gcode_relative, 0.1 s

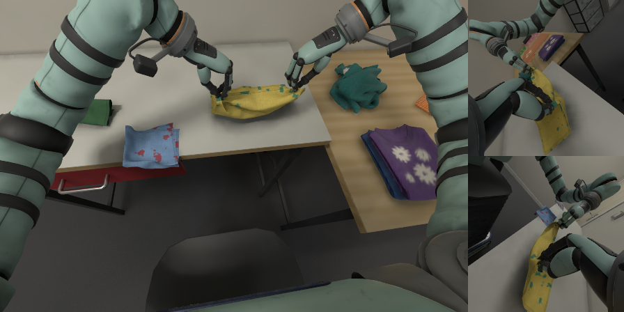R 487 -211 965, 1 2 -100, 0 100 2, 0, tips 13 39 102, 19 46 105, 6 45 105. L 481 -24 962, 1 -2 -100, 0 100 -2, 0, tips 14 -41 102, 18 -48 106, 2 -39 102. Base. Head -8 50. Camera 192 -12 1244, 43 -9 -90, -13 -99 3

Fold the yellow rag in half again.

T1 G91 G1 X-10.6 Y0.2 Z0.3
T2 G91 G1 X-8.3 Y1.1 Z0.6
